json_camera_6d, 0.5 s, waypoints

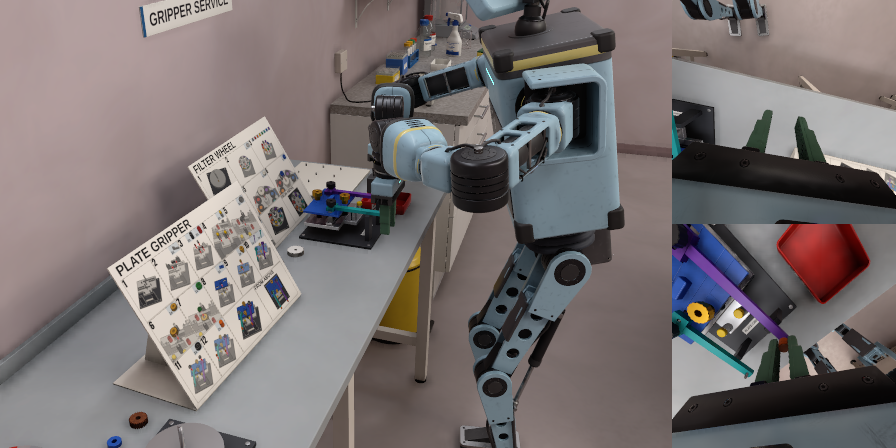R 141 -110 1799, 2 90 44, 77 -29 57, 13. L 115 2 1472, 1 90 44, -33 42 -84, 33. Base. Camera 828, -1 -90 -44
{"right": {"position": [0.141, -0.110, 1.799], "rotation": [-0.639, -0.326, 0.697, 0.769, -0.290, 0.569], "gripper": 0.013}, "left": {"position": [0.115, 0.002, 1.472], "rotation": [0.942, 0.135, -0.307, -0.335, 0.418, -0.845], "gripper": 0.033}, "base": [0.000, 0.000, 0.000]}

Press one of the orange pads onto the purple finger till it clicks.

{"right": {"position": [0.147, -0.105, 1.795], "rotation": [-0.646, -0.323, 0.692, 0.763, -0.294, 0.575], "gripper": 0.000}, "left": {"position": [0.115, 0.002, 1.473], "rotation": [0.942, 0.135, -0.307, -0.335, 0.418, -0.845], "gripper": 0.033}, "base": [0.000, 0.000, 0.000]}
